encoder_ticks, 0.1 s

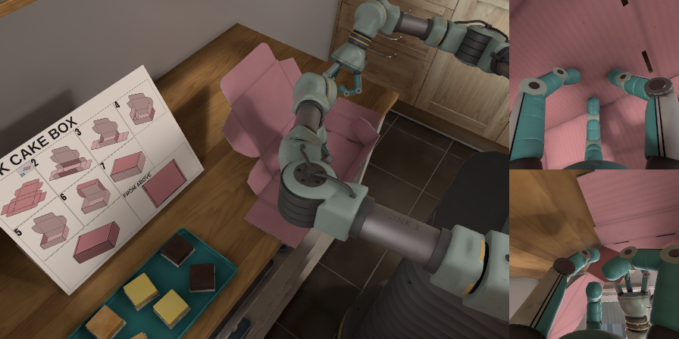R joints 72 41 -63 70 -105 95 38, 606 -207 914, 7 59 -80, -75 56 35, 9, tips 0 0 147, 16 9 109, -16 9 108. L joints 89 13 -95 81 -122 102 127, 541 26 878, 0 -1 -100, -2 100 -1, 40, tips 0 28 146, 24 -14 147, -23 -15 147. Torso joints 326. Base. Camera 246 633 1686, 37 -50 -78, -80 -61 1
2868,2513,1328,2846,849,3128,2484,9,0,0,147,16,9,109,-16,9,108,3059,2201,972,2966,659,3207,3492,40,0,28,146,24,-14,147,-23,-15,147,326,0,0,2048

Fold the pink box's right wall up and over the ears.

2873,2526,1306,2823,832,3108,2350,9,0,-1,147,16,9,109,-17,9,108,3050,2201,969,2965,656,3201,3494,46,0,30,147,28,-17,149,-24,-16,147,325,0,0,2048
